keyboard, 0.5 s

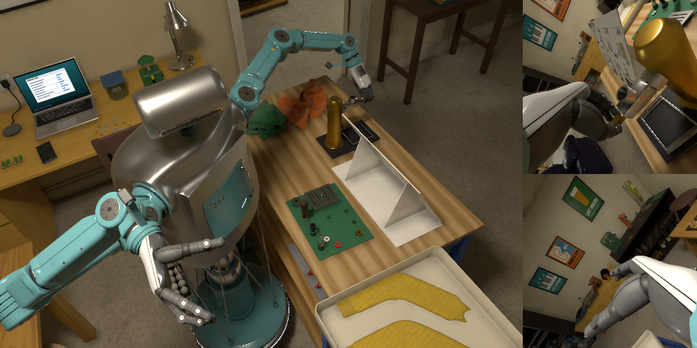R -145 581 318, 99 0 -16, -15 29 -94, 96, tips 15 -12 123, 21 106 124, 4 106 125. L 292 1023 1310, 22 97 10, -40 0 92, 15, tips 15 -32 124, 24 -62 125, 7 -61 126. Base. Camera 1223, -8 73 68, 99 11 0

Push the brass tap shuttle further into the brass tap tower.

L> d41 w21 i4 l10 z15 thumb 0 6 -1 index 0 -6 0 middle 0 -7 0
